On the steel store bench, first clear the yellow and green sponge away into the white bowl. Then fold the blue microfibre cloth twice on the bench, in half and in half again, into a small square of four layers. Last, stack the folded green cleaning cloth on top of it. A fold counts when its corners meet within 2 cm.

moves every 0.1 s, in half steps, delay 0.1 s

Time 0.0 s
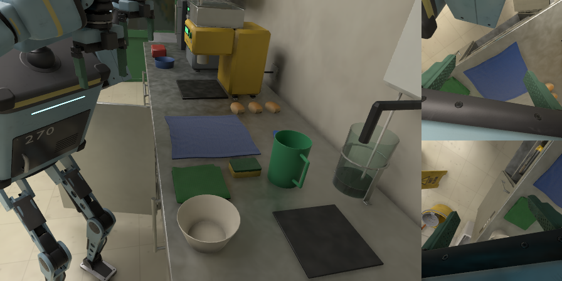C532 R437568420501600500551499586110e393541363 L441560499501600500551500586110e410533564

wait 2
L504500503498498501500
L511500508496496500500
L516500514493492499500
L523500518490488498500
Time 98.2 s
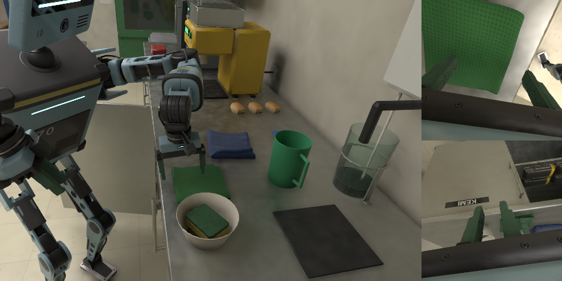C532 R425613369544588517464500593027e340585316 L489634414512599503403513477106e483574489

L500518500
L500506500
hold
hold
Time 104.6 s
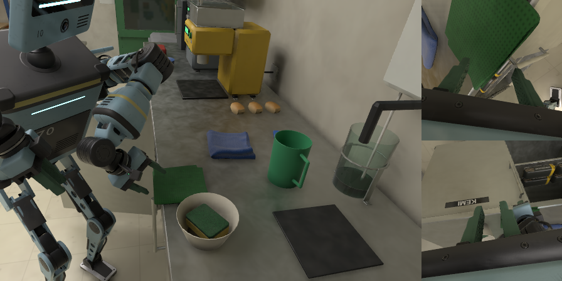C532 R425613369544588517464500593027e340585316 L469640411560571538440571462069e460564454

L508504494499536498505
L507504496501536497500
L506504495502534499500
L503502496502522499500
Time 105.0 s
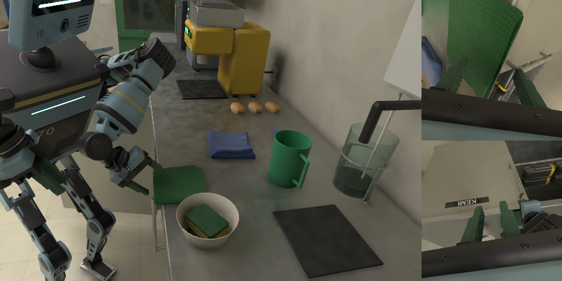C532 R425613369544588517464500593027e340585316 L470641410569569521434572480074e462561457

L502500499500508500500
hold
hold
L512500501497500508500
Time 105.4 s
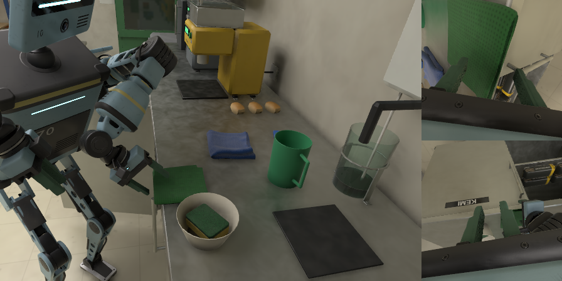C532 R425613369544588517464500593027e340585316 L471641410570569516432572485074e462560458

L522498502496500513500
L522502504496500513500e519496528
L515510503497500511500
L508514503
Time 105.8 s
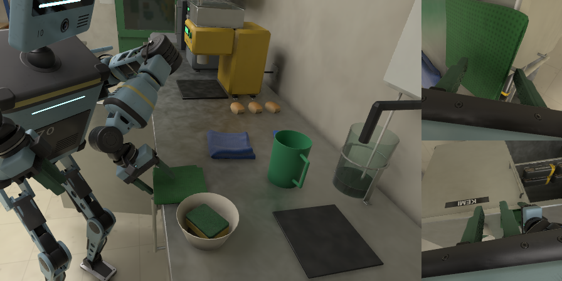C532 R425613369544588517464500593027e340585316 L475641410564575514427566483074e466560463

L503516501
L502510499
L500504500
hold
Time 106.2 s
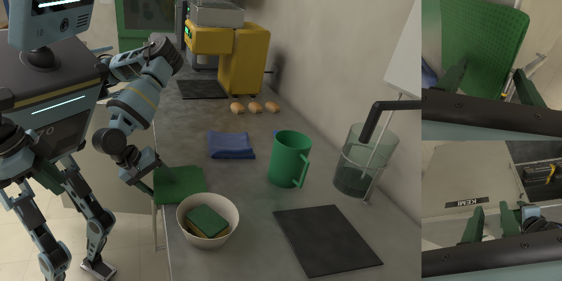C532 R425613369544588517464500593027e340585316 L475644410563576514426565483075e467561463

L500504500501500502500
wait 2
L493504499500500500500
L485506497501500497500
L479506495
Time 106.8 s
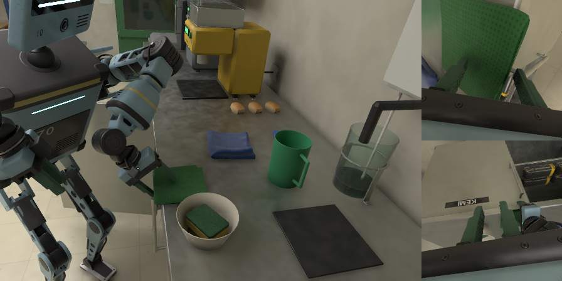C532 R425613369544588517464500593027e340585316 L475644410564576515426565483075e467561463

L479504495502500499500
L485504497
hold
hold
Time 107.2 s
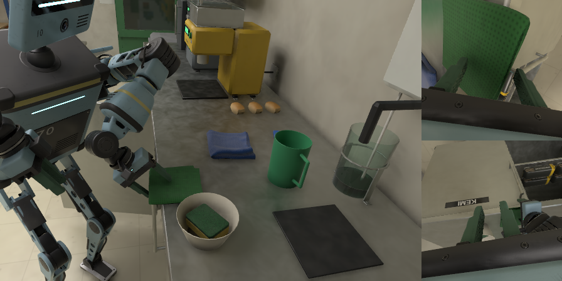C532 R425613369544588517464500593027e340585316 L472644410566574515428568483075e465562460

hold
L500496500502502495495
L503488501503502489479
L502486499502502487500
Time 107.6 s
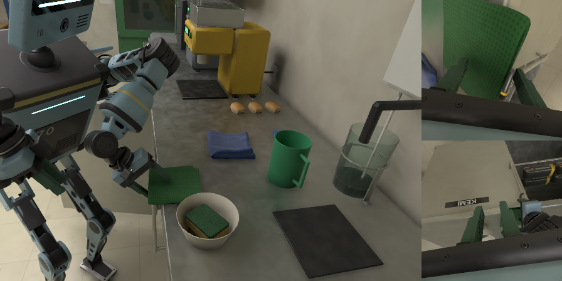C532 R425613369544588517464500593027e340585316 L472644410567573515429569484070e464561459

L502488499502502490479
L503486501502500495500
L503484501502500499480
L503482501
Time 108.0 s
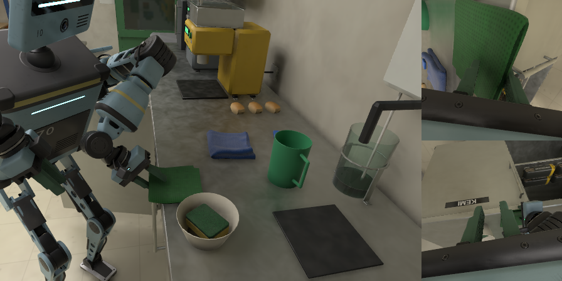C532 R425613369544588517464500593027e340585316 L472640410572567516434574485037e462560458

L503482501
L503488501
hold
hold
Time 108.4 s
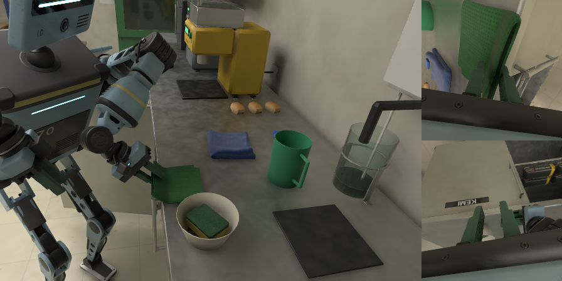C532 R425613369544588517464500593027e340585316 L473637410572567516434574486023e462558459

L500500500500500500490
L500500500500500500490
L500500500500500500490
L500500500498500501490
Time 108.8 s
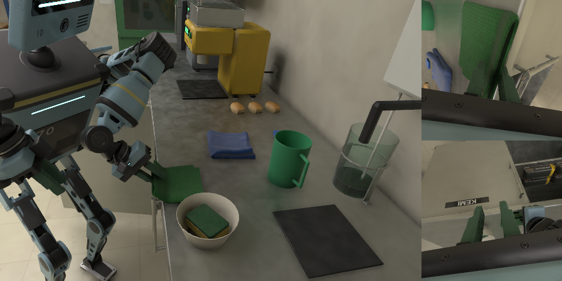C532 R425613369544588517464500593027e340585316 L473637410572567516434574486021e462557460

L500498500498500501490
L500484500498500505490
L503468501498500513480
L510450502495500521500
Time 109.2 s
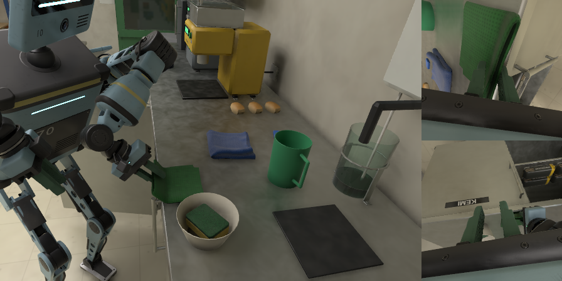C532 R425613369544588517464500593027e340585316 L473636410572568515434574485020e462557461

L513444502494500523500
L508462503497500515500
L503486501498500505500
hold
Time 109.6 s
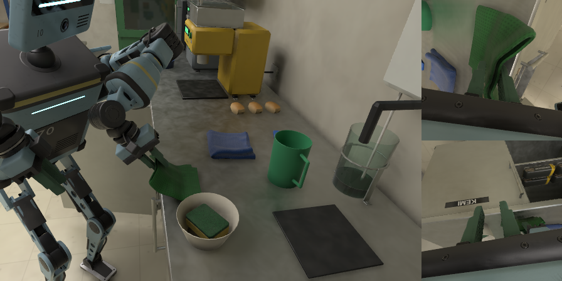C532 R425613369544588517464500593027e340585316 L475625410561578513424563483020e466552470

hold
L519464506498500510500
L540428513496502518500e514476562
L558416521493502522500e516474575
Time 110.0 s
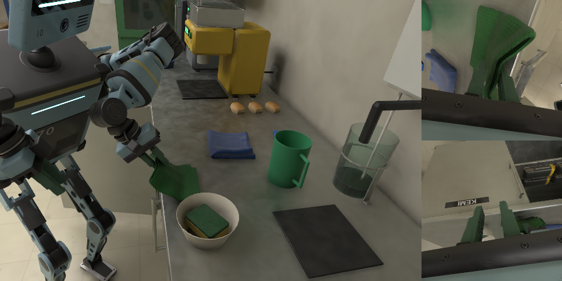C532 R425613369544588517464500593027e340585316 L476623411559580513422560483020e467552473

L565426525495504521500
L577440530496502513500
L586456536499502507500
L592464538498502505500
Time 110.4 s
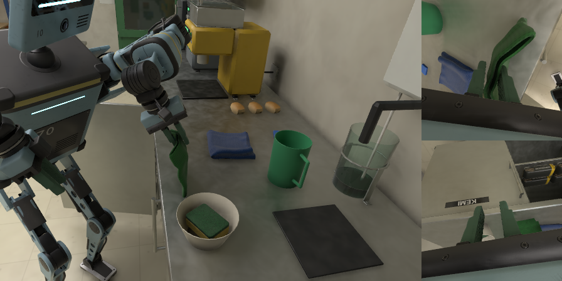C532 R425613369544588517464500593027e340585316 L490607416547588509414548482020e471548488

L593470540498500505500
L594472541498500505500
L593470540
L595468539497502504500
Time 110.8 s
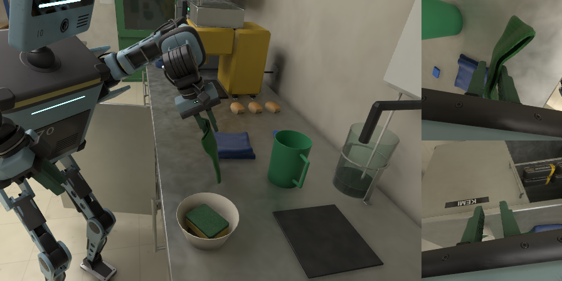C532 R425613369544588517464500593027e340585316 L508601423543590509412544483020e475551497

L594470541498502505500e506508508
L590474548498500505500e505508506
L582476554497500504500e506508511
L566486567499502503500
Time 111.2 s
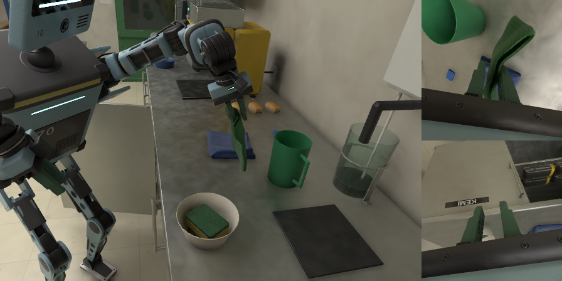C532 R425613369544588517464500593027e340585316 L530593434539592508410540483020e476553499

L550494578499502503500
L530502584499502503500
L516508587499500503500
L508512588499500503500
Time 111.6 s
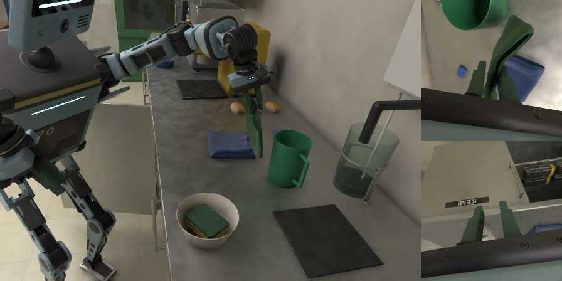C532 R425613369544588517464500593027e340585316 L542592450537593506409537484020e478556508

L508512588500502504500
L507512587500502504500
L506512580
L502508551499500503500
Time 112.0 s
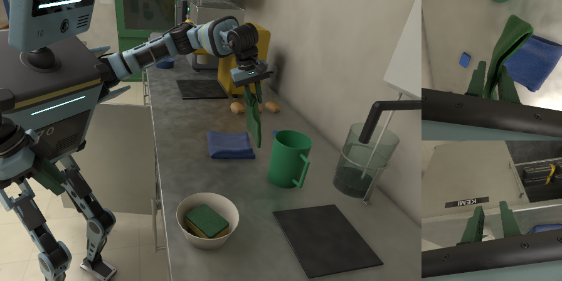C532 R425613369544588517464500593027e340585316 L544594469534594506407535485020e477559525

L500502518
L500500500
hold
L501504502
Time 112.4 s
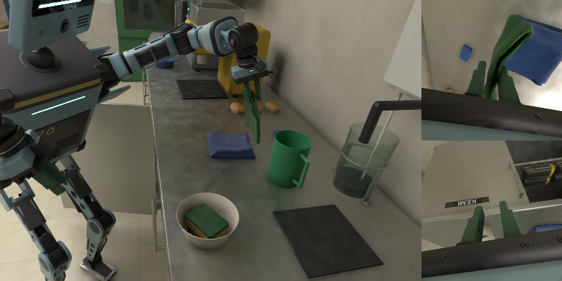C532 R425613369544588517464500593027e340585316 L544595475533594505407533484020e477560530

L502518504
L502536504502498499500
L495546503501498497500
L482544500502500495500
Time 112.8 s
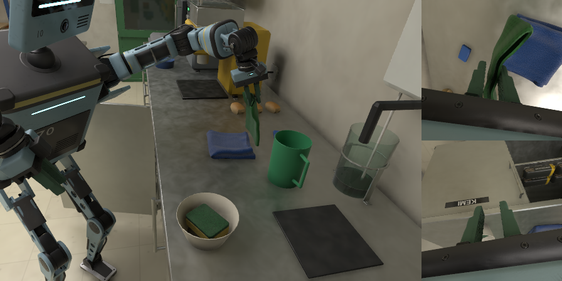C532 R425613369544588517464500593027e340585316 L544598476533594506407534484020e477562531

L468536499501500493500
L457528495501500493500e498524530
L454528494503500489500
L454534494503498485500
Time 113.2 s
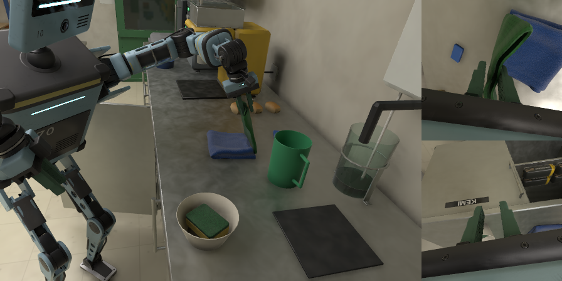C532 R425613369544588517464500593027e340585316 L540607475537593506409538484020e477566537

L454536494504498482500
L454536494504500482500
L459538494504500482500
L463538494504500482500
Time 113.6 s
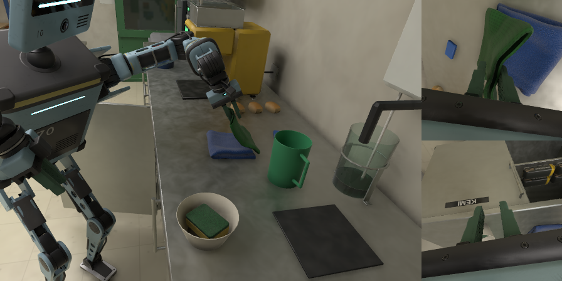C532 R425613369544588517464500593027e340585316 L530614474548587509414549485020e475570542

L467538497505500484500
L469536496503500485500
L470536495503500485500
L471534497503500485500
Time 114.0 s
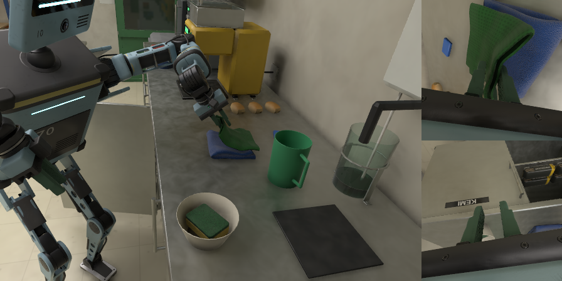C532 R425613369544588517464500593027e340585316 L521623473561579511422562487020e476572543

L483522498
hold
hold
hold
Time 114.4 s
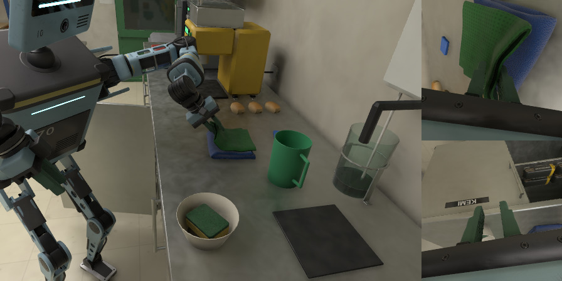C532 R425613369544588517464500593027e340585316 L517628472566574512427567488020e477574543

L500498500500500500525
hold
hold
hold
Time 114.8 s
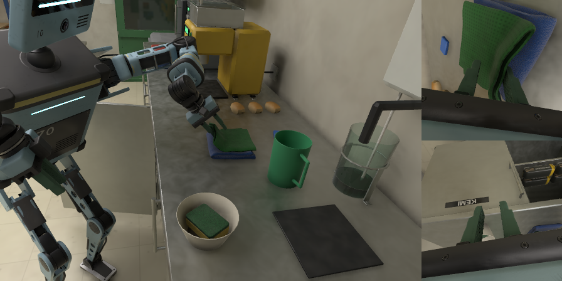C532 R425613369544588517464500593027e340585316 L517627472566574512427567488044e477574543

hold
hold
L490500498498494513521
L481500494494490528540
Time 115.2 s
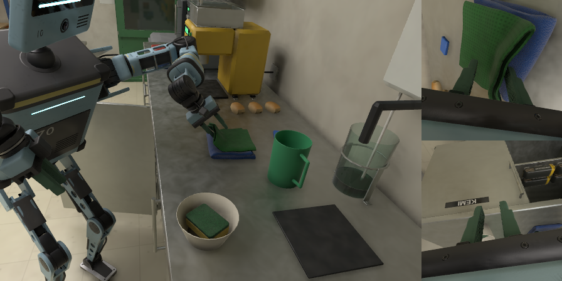C532 R425613369544588517464500593027e340585316 L517627472566574512427567488045e477574543

L478506491492492533500e500490496
L476516492491496534525
L469524493492498533500
L465530493492500529500
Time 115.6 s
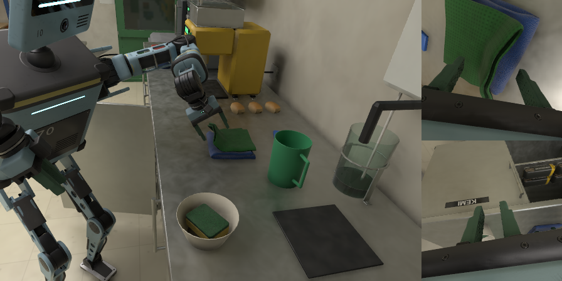C532 R425613369544588517464500593027e340585316 L513629471547588511415548480088e477573542

L461520493496500518500
L459506494497500508500
L472478494499500503500
L490452494
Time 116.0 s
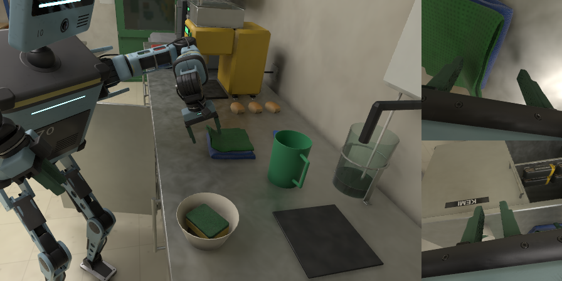C532 R425613369544588517464500593027e340585316 L505633470534594508409535479088e477574542

L502432483502500499500e498466483
L508422471501502497500e500460470
L509416461502502495500e501456463
L509422461e501458459
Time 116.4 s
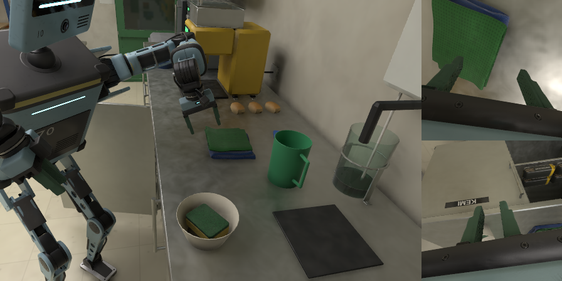C532 R425613369544588517464500593027e340585316 L504620466535593508409535479088e476568539

L508452476
L503484492
hold
hold
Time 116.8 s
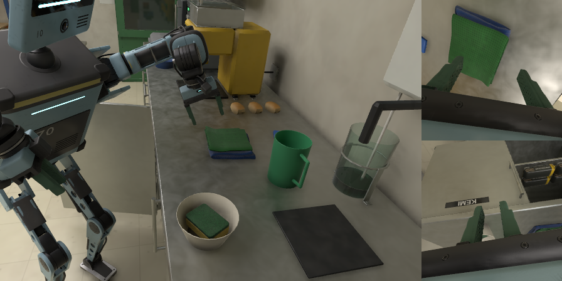C532 R425613369544588517464500593027e340585316 L505609461536593509409537480088e476563533

hold
L502500499
hold
L500500500
hold
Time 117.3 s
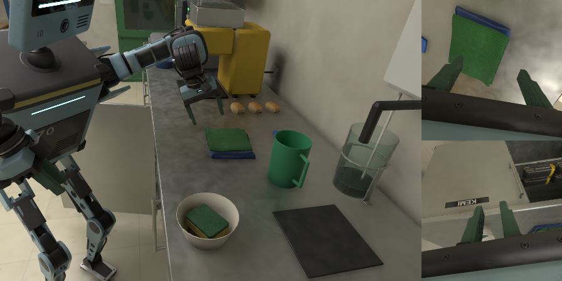C532 R425613369544588517464500593027e340585316 L505609461536593509409537480088e477563533

hold
hold
hold
hold
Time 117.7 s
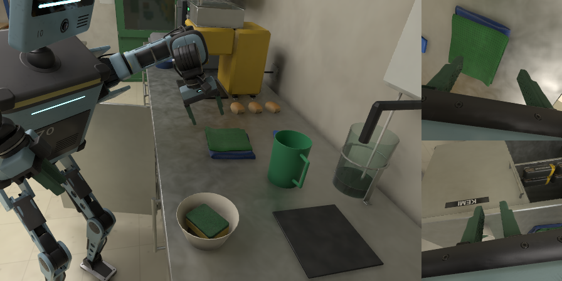C532 R425613369544588517464500593027e340585316 L505609461536593509409537480088e476563533

hold
hold
hold
hold
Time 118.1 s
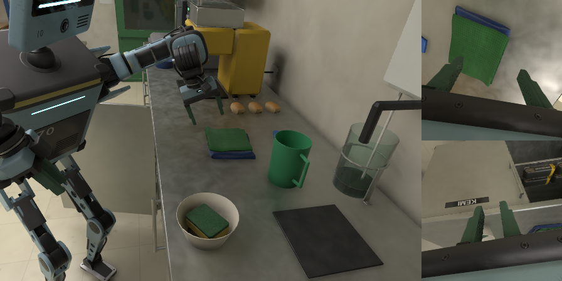C532 R425613369544588517464500593027e340585316 L505609461536593509409537480088e476563533

done
